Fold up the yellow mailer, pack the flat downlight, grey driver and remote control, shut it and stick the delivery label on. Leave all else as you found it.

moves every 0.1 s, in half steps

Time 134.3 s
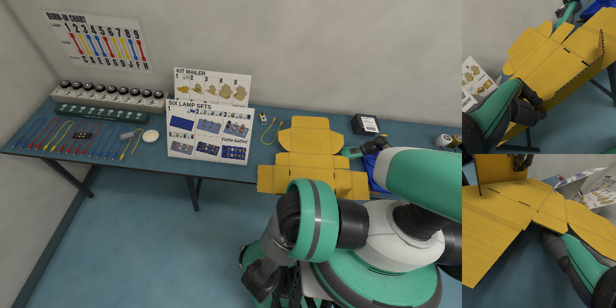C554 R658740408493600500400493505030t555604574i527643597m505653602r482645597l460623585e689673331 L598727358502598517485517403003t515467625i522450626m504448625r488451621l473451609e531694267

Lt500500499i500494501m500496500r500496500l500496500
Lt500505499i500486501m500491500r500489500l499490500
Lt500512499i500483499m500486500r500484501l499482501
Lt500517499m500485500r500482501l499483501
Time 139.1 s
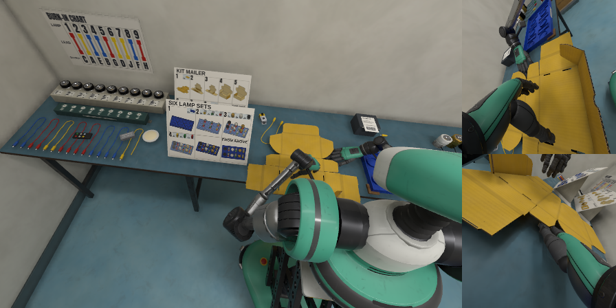C554 R658740408493600501400493505030t556604574i526644597m505653602r482645598l460623585e689673331 L593712376492598516406498466096t515512623i522394624m504393625r488393622l472395602e515693311

L495520505509532495500
L495520505509532495500
L495524505507532495500
L494530503508528497500
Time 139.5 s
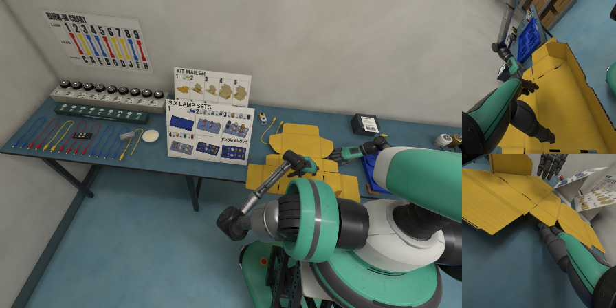C554 R658740408493600500400493505030t556604574i526644597m505653602r482645598l460623585e689673331 L592716378500597523401503489096t515512623i522394624m504393625r488393622l472395602e509690311

L494538503506522499500
L496548502504518499500
L498544502502512500500
L498526500502506500500
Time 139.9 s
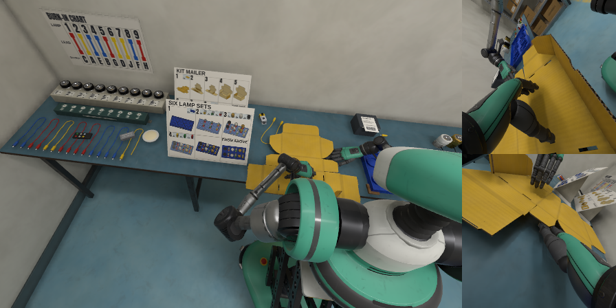C554 R658740408493600500400493505030t556604574i526644597m505653602r482645598l460623585e689673331 L591725378503597526400503500096t515512623i522394624m504393625r488393622l472395602e507689310

hold
hold
hold
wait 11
L500500500
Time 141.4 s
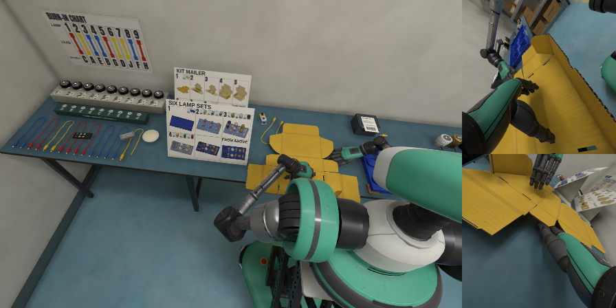C554 R658740408493600500400493505030t556604574i526644597m505653602r482645598l460623585e689673331 L591726378503596526400503501096t515512623i522394624m504393625r488393622l472395602e507689310

L500508500
L502516500e507506493
L502522500
L500522500
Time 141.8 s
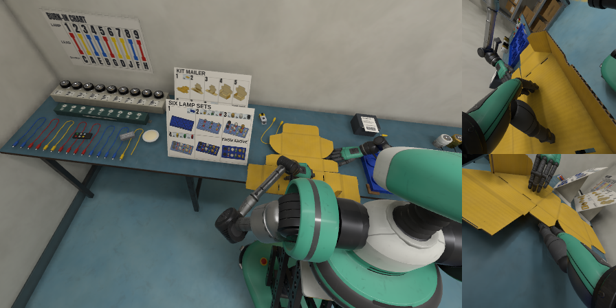C554 R658740408493600500400493505030t556604574i526644597m505653602r482645598l460623585e689673331 L591729378503596526400503501096t515512623i522394624m504393625r488393622l472395602e508690309

L500522498
Rt499501500 L500520500
L500514500
Rt500501500r500501499
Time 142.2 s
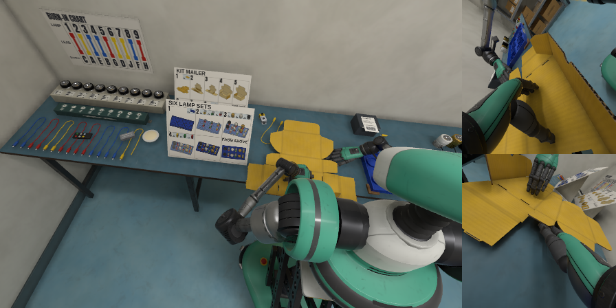C554 R658740408493600501400493505030t555604575i526643597m505653602r482645598l460623585e689673331 L591732378504596527400503501096t515512623i522394624m504394625r488393622l472395602e509690308

hold
Rt498501499 Lm501500501
Rt500500499r500500499 Lt501500500
Rt494503500
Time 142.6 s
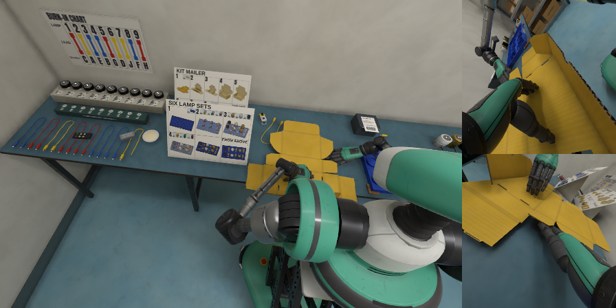C554 R658740408493600500400493505030t556603574i526643597m505653602r482644598l460623585e689673331 L591732378504596527400504501096t515512623i522394624m504394625r488393622l472395602e508690308

Rt502500500i501500499 L500508498
Rt495502500r500501498l501497503 L500512498
Rr500502497l500500499 L500514498t501499500
Rt497501500l500499500 Lt502499500
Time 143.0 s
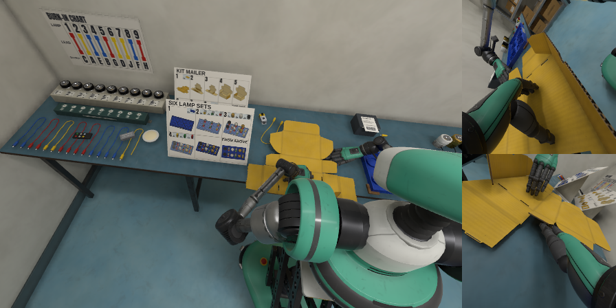C554 R658740408493600500400493505028t553605574i527642597m505653603r483642601l461621588e689673331 L592733378504596527400504501096t514513622i521394624m503394625r488393622l472395602e509690308

Rt503499500m499501499r500503497l500502497 L498514498t502498500
Lt503497500
Rt502499500r500503496l499503497 L498514498t503495501m502499500
Rt501499500r500502497 L500516500t504494502i500501500
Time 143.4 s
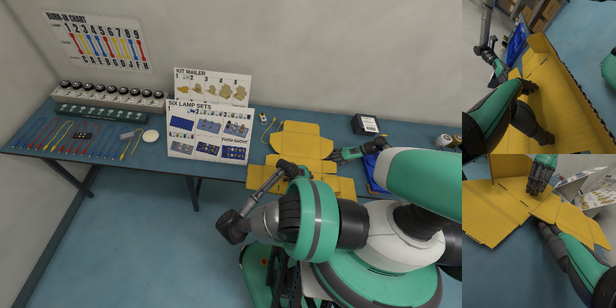C554 R658740408493600500400493505029t555604574i527642597m504654602r483645598l460624584e689673331 L591733378503596527400503500096t514513621i521394624m503393625r488393622l472395602e509690308

Rt500500501r500499500l499501499
Rr499501499l500499501 Lm502500500
Li499501500
L498516498t504495501
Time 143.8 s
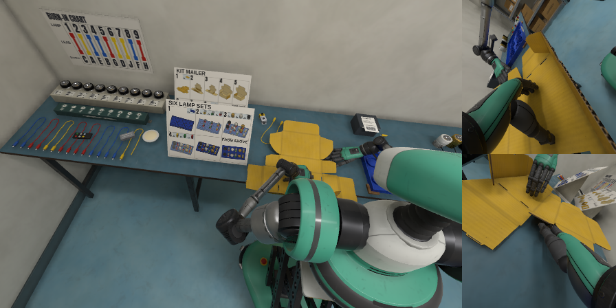C554 R658740408493600500400493505029t556604575i527642597m504653602r482645598l460623585e689673331 L592733378502596527400502500096t514513622i521394623m504394625r488393622l472395602e509691308

Rr499502498 Lm502500500
Rm501500499r500501498 Li500502501
Lt504495502i500504502
Rr500501498 Lt504495501i500506502m502500501
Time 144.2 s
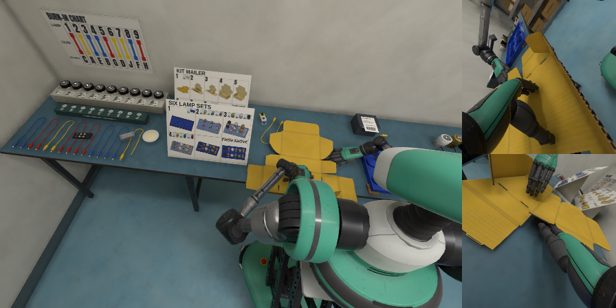C554 R658740408493600500400493505028t556604575i527643597m505651604r482644599l460623585e689673331 L592733379502596527400502500096t514513622i520395624m504393625r488393622l472395602e509691308

Ri501501500m500503497r500501498 Li500507502
Rr500502497 Lm502500501
Rm500504496 Lt505494502i501507502
Ri501501499r500503497 Li501507502
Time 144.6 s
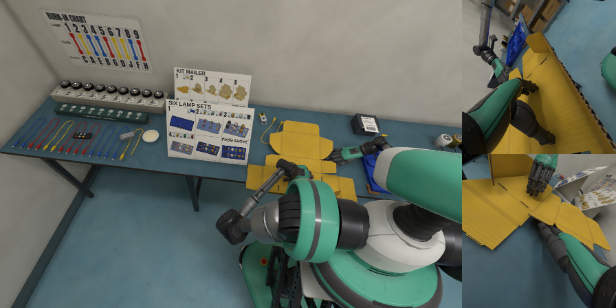C554 R658740408493600500400493505029t556604575i527643598m505653603r483643600l460623585e689673331 L592733379503596527400503501096t515514622i521396625m505394626r488393622l472395602e509691308

Li501508502
Ri500501499r500503497 Li500508502m501500500
Ri500501499r500502498 Lt505494501i501509502
Rm500503497
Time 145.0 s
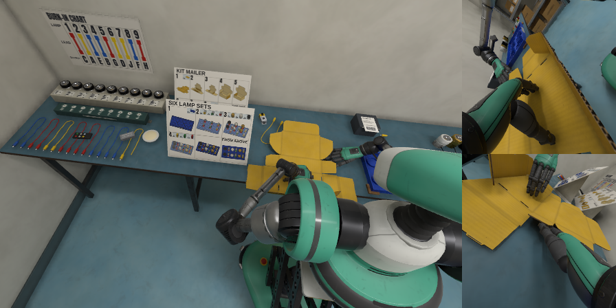C554 R658740408493600500400493505030t555604575i527644596m505653602r482646597l460623585e689673331 L592733379503596527400503501096t515514622i520397625m505394626r488393622l472395602e509691308

Rt500500499r500500499 Li501510502m500500499
Rm499503496r500499500 Lt505494502i501511503
Rm499501498r500501499 Li501512503m499500500
R498498500t499501500m500500499r500501498
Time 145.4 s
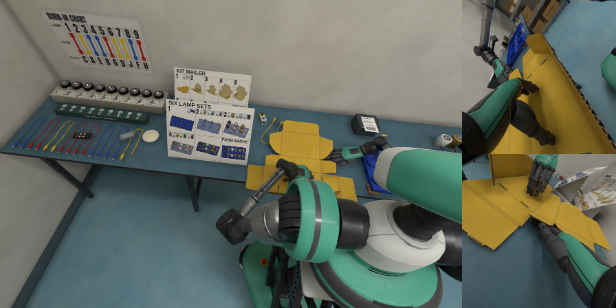C554 R658740408493600500400493505031t555604574i527644596m504654601r482645597l460623585e689673331 L592733379504596527400503501096t515514622i520398625m505394625r488393622l472395602e509691308

Rt500501500i500500499m500499500
Rm500499500r500500499 Lt505494502
Rt501500500i500501498m500499501 Li502510502
Rt502499500i500501498m500499501
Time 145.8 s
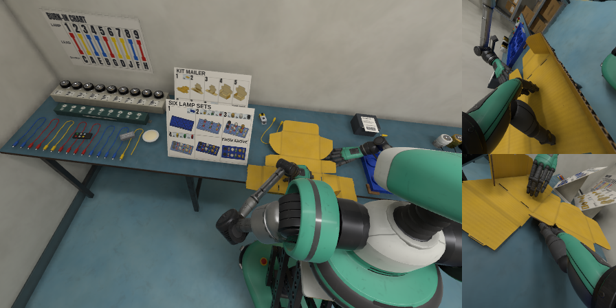C554 R658740408493600500400493505029t555604575i527642599m504652602r483643598l460623585e689673330 L592733379504596527400504501096t515514622i520399625m504394626r488393622l472395602e509691308

Rm500501500 Lt504494501
Rt499500500
Rt500500499
Rt501500499r500502498 Lt505495502i503511503
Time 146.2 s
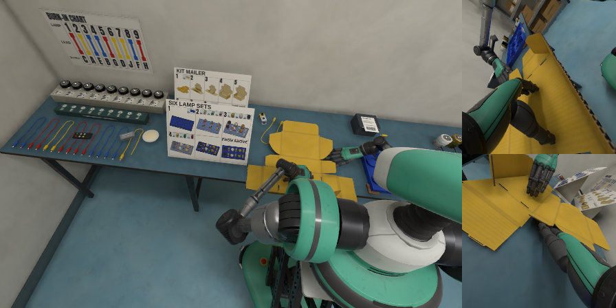C554 R658740408493600500400493505029t555604575i527641600m504653602r482643598l460623585e689673330 L592733379503596527400503501096t515513622i520398625m504394626r488393622l472395602e509691308

Rt500501499 Lt505495501
Rt502500500 Li503510502
Rt501500500r500501499 L496518497
hold
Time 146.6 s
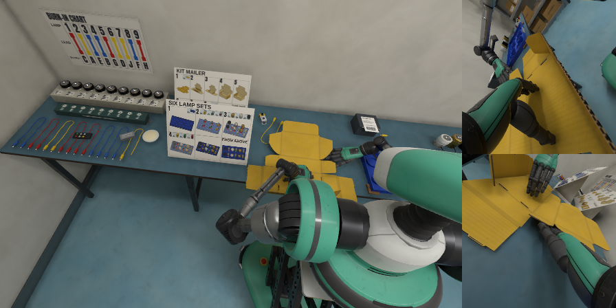C554 R658740408493600500400493505029t556604574i527641600m504653602r483644599l460623585e689673331 L592733379503596527400503500096t515514622i521398625m504394626r488393622l472395602e509691308

Rt501500500r499502498
Rt502499499 Lt504494502
Lt504495501
Rt500501499r500502498
Rt498501500 Lt504494502
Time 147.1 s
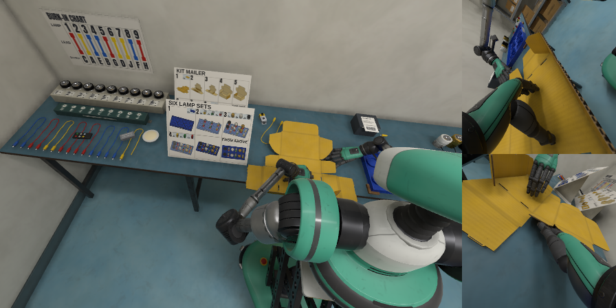C554 R658740408493600500400493505030t558603574i527641600m504653602r482645598l460623585e689673331 L592733379503596527400503500096t515514622i521398625m504394626r488393622l472395602e509691308

Rt499501500r500502497 Lt504495501
Rm500501499r500502497
hold
Rt506494502
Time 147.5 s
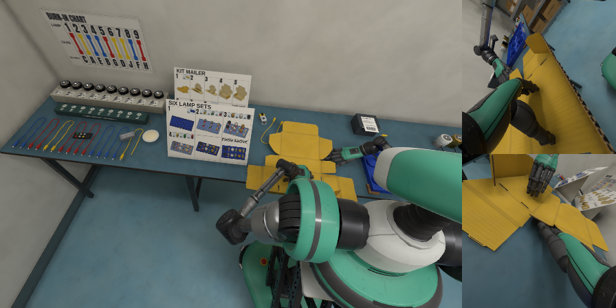C554 R658740408493600500400493505029t557603574i527641600m504654602r482645597l460623585e689673330 L592733379503596527400503500096t515514622i521399625m504394626r488393622l472395602e509691308

Rt503493503r500502498
Rt506492503
Rt510490502
Rt503492499
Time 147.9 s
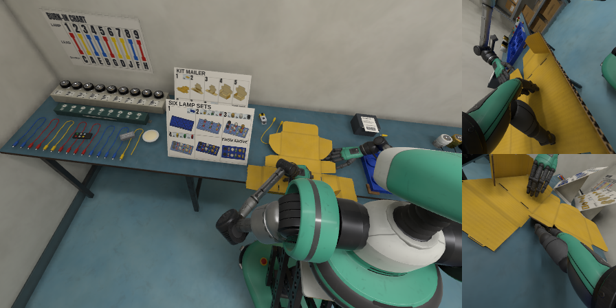C554 R658740408493600500400493505038t564594578i527641600m504653603r482647596l460623585e689673331 L592733379503596527400503500096t515514622i521398625m504394626r488393622l472395602e509691308

Rt501492497m500501499
Rt497495496
hold
hold
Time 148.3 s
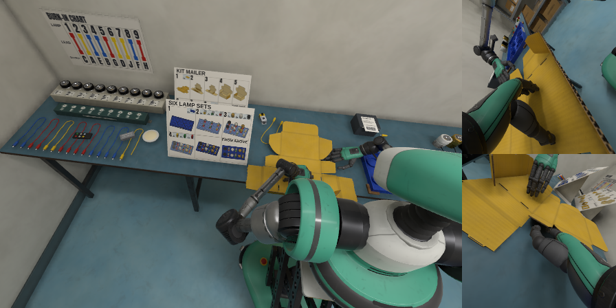C554 R658740408493600500400493505046t563587574i527641600m504654602r482647596l460623585e689673331 L592733379503596527400503500096t515514622i521398625m504394626r488393622l472395602e509691308

Lt503495501
hold
hold
hold
hold
Ri500503496
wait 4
Lt504495501
hold
Ri500504495
hold
hold
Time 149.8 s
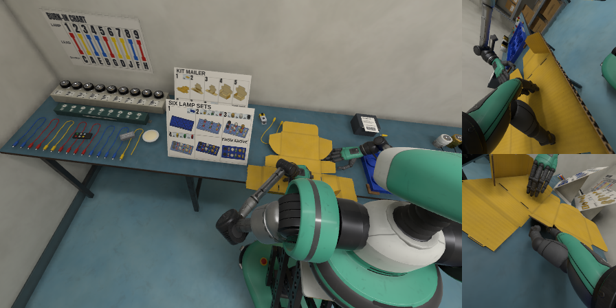C554 R658740408493600500400493505047t563586574i526642600m504654602r482646596l460623585e689673331 L592733379503596527400503500096t515514622i521398625m504394626r488393622l472395602e509691308

R494498501i500503497
R486500500
R478500501m500500499
R474498501i501500499
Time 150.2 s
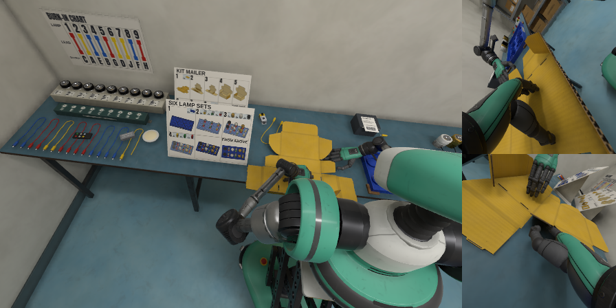C554 R657740408493600500400493506047t563586574i526643598m504653603r482646596l460623585e689673330 L592733379503596527400503500096t515514622i521399625m504394626r488393622l472395602e509691308

R472498502i501500500m500502497
R472498502i501500500r500500499
R472496502
R473494497r500501498
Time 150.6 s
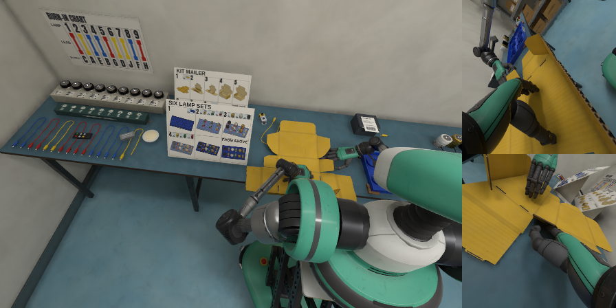C554 R653740408493600500400493506046t563586574i526642599m505652603r482645597l460623585e687674330 L592733379503596527400503500096t517514622i520401626m504394626r488393622l472395602e509691308

R475492493i500501498m500502498r500503497 L497518494t501495501
R477490491i501502497m501502498r501502498 Li504506502
R478486489m503502498r501500500 L499518496t499495501i504506502
R480482488r501499501 Li505505501
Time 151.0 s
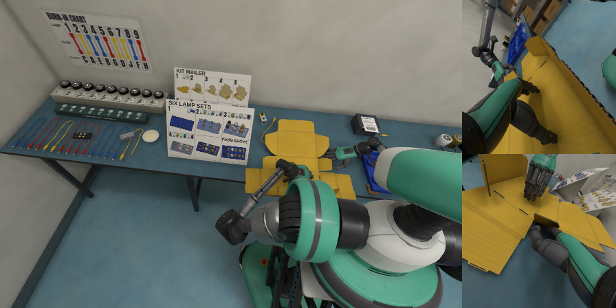C554 R650739407493600500400493507045t563586574i525640600m502652604r482647596l460623585e689675329 L592733379504596527400504500096t519513622i520405627m504394626r488393622l472395602e508690308

R482482488i502504496 L498518498t498495501i505502500
R484482486m504501498r500501499 L496518499i504500500
R486486488 L498518498t497496501i504499500
Rm502502497 Li504499500
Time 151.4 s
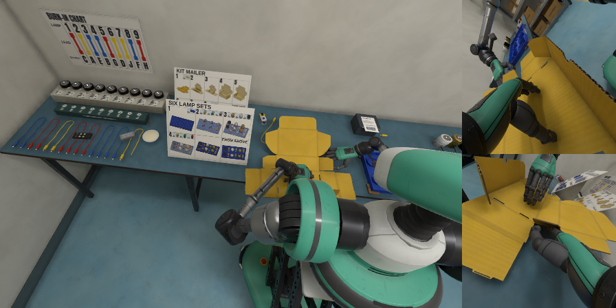C554 R648736405493600500400493507044t563586574i524640601m504651604r482646596l460623585e691675326 L592732378505596527400505500096t519511622i521406627m504394626r488393622l472395602e508690308

Ri504504496m501503497r500501499 L498520498i504498500
R492498499m500504496 L498518498t496496501
Lt496497500i504497499
Ri505503496 L498516498t496497500i504496499
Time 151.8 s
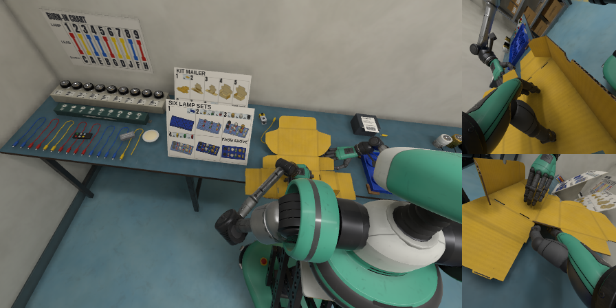C554 R648735405493600500400493507045t563586574i524640601m503652604r482647595l460623585e691675326 L592732378505596527400505500096t518511622i521405627m504394626r488393622l472395602e508690308

Li504495499
Rt511486513m501502497 Lt496497500i504496499
Ri502504496 L500516500
Rt507488512 Li502498499
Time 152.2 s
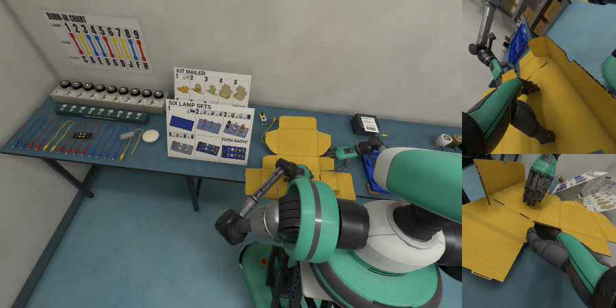C554 R648735405493600500400493506054t572576584i526640602m502651604r482647595l460623585e691675326 L591732378504596527400504500096t516510622i522401626m504394625r488393622l472395602e508690308

Rt499494508i501504495 Li502499500
Rt496496506m502503497
Rt495497506m503502498 Li501500500
Rt495498505 Li501500500
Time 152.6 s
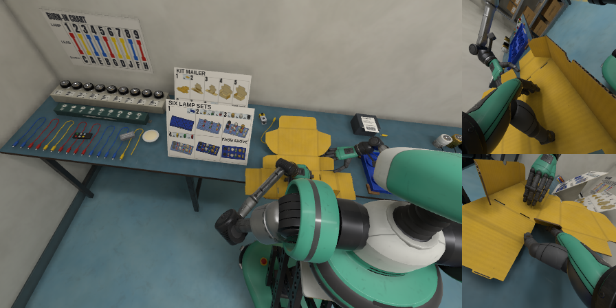C554 R648735404493600500400493506061t570570592i526640601m502652603r482647595l460623585e691675326 L591732378504596527400504500096t516510622i522401626m504394625r488393622l472395602e508690308

Rt496498504i500504495
Rt497499502 Li501502501m499499500
Rt501500499
Rt500500499m503502498 Li501502500
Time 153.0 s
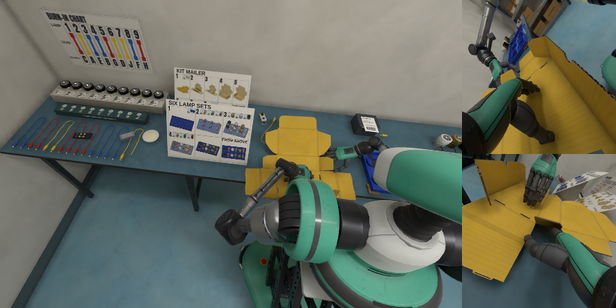C554 R648735404493600500400493506062t567569595i526639602m503652604r482647595l460623585e691675326 L591732378504596527400504500096t515510622i521402626m503393625r488393622l472395602e508690308

Rt499499499 Lm501500500
Rt499498500 Li500501500
Rt500498500 Li500503502
Rt501499500 Li500504502
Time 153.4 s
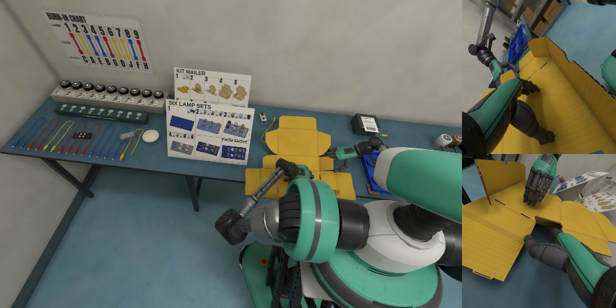C554 R648735404493600500400493506064t566568594i525639601m503652603r482647595l460623585e691675326 L592732378504596527400504501096t515510622i521402626m504393625r488393622l472395602e508690308

Li500502501
Li501501500
Rt506504495 Li501499499m500501500
Lt499498501i501497499
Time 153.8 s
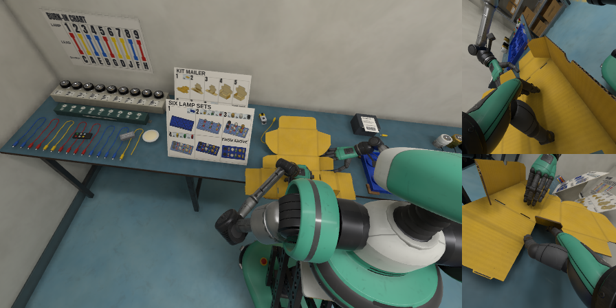C554 R648735404493600500400493506063t569568593i525639601m504652603r482647595l460623585e691675326 L592732378504596527400504501096t515510622i521404627m504393625r488393622l472395602e508690308

Li501495498
Li501493497
Li501491497
Lt500498500i501490496
Li501489496
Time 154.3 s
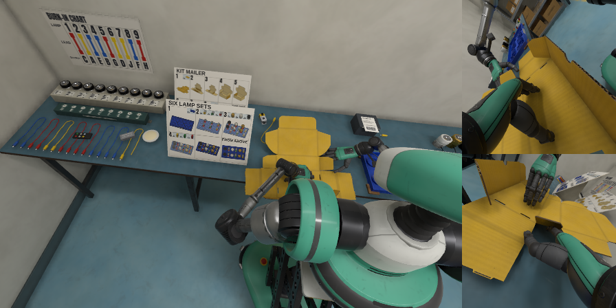C554 R648735404493600500400493506060t573571589i525639601m504652603r482647595l460623585e691675326 L592732378504596527400504501096t515510622i521401626m504393625r488393622l472395602e508690308

Li501488495
Li501489496
Li501491496m499501501
Rm501502498 Li500496498
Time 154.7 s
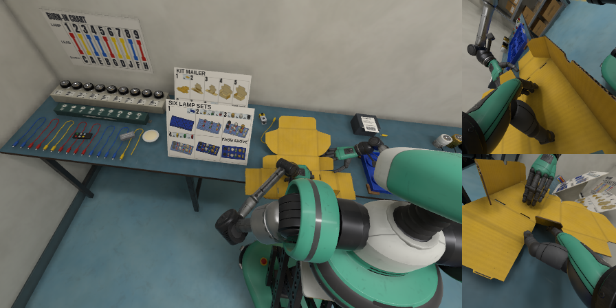C554 R648735404493600500400493506060t573571589i525640601m504652603r482647595l460623585e691675326 L592732378504596527400504501096t515510622i522392623m504393625r488393622l472395602e508690308

Li500501500
Ri502504495 Li499502501
Rm501500499 L498516502
Lm500501502
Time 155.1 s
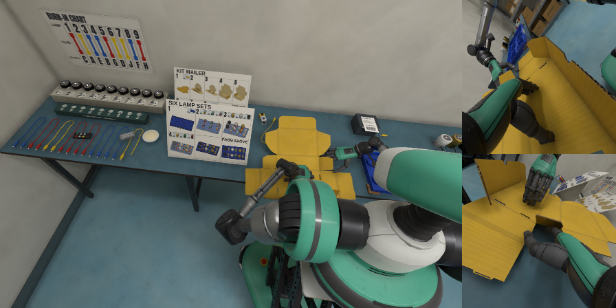C554 R648735404494600500400494506060t573571589i525639601m504652604r482647595l460623585e691675326 L592732378504596527400504501096t515510622i521395624m504393625r488393622l472395602e508690308

Rm501501498 Lt501498501
Ri502504496m501503497
hold
hold
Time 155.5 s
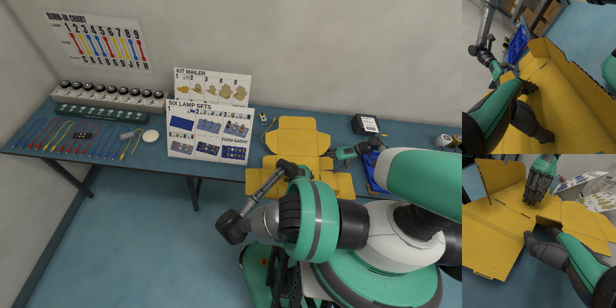C554 R648736404494600500400494506060t573571589i525639601m504652603r482647595l460623585e691675326 L592732378504596527400504501096t515511622i521394624m504395626r488393622l472395602e508690308

Lt501497500
Lm501500501
Ri503504496
Rm500502498
Lt501498501
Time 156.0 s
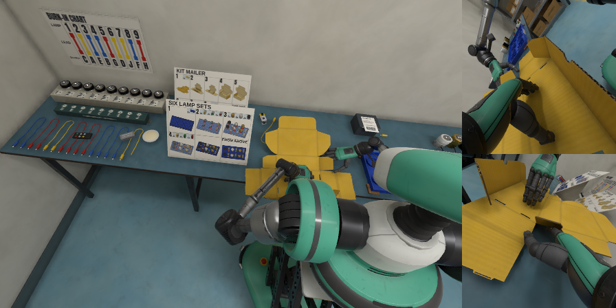C554 R648735404494600500400494506060t573571589i525639601m504653603r482647595l460623585e691675326 L592732378504596527400504501096t515510622i521394624m504394626r488393622l472395602e508690308

hold
hold
Ri503504495 L496516502m500499500
L497518504497500504500
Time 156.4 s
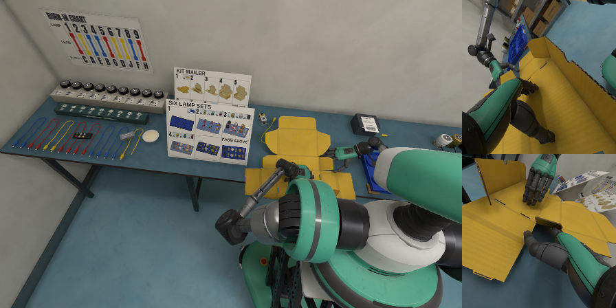C554 R648735404494600500400494506060t573571589i525639602m503653603r482647595l460623585e691675326 L592732378504596527400504501096t515511622i521394624m504394625r488393622l472395602e508690308

L497520506493500505500
Rm501500499 L497524510488500503500t501498500
L498524512486500504500
Rm501502498 L498524514486500504500
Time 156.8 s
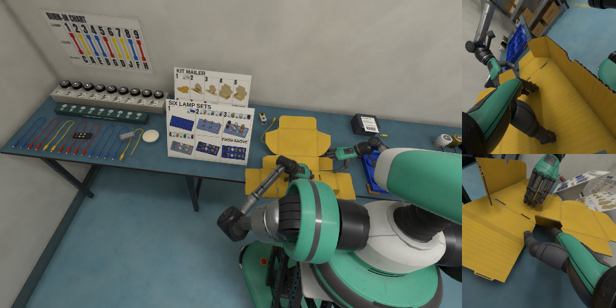C554 R648736404494600500400494506059t573571589i525638602m503651605r482647595l460623585e691675326 L592732379504598520400503501096t518511622i521394624m506394625r488393622l472395602e510691311

Ri502505495m501504496 L498524514486498504500m498499501
Rm501503497 L498524516487498506500
Ri503506494m501500499 L498524516487500506500t497497501
Rm501500500 L498524516489500505500t496497501m496499502
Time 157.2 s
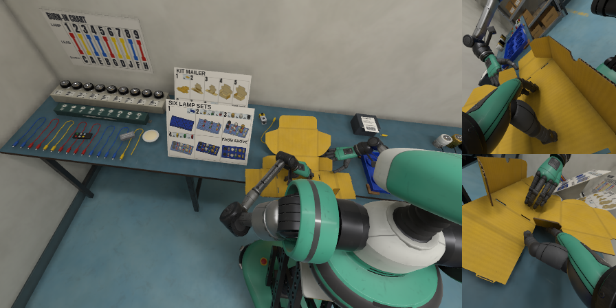C554 R647736404495600501400495506059t573571589i524638603m503652604r482647595l460623585e691675326 L592732380503599512400503502096t520511622i521394624m507394624r488393622l472395602e512691315

R496494502500498504500i504507493 L496524517489498505500t494497501
Rm501501498 L496524517487498506500m495498502
R498494502i504507491m500500499 L496524519487498508500t493496500m494499502
Ri502507492m502501498 L498524514489498507500t493496500
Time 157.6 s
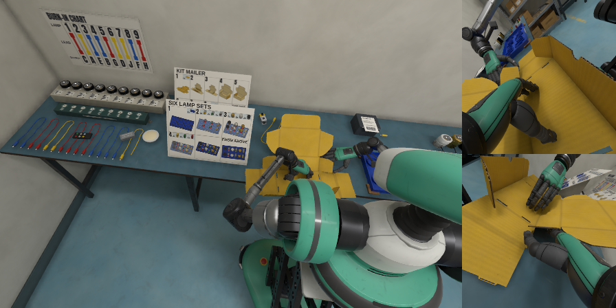C554 R647736404496600501400496506059t573571589i524637605m504652603r482647595l460623585e691675326 L592733383502600503400502501096t518511622i521394624m507391625r488393622l472395602e515691320

Lm493501502
L497522504t494497500m493502502
Rm501501499 L497524504m493503502
Lm494504501
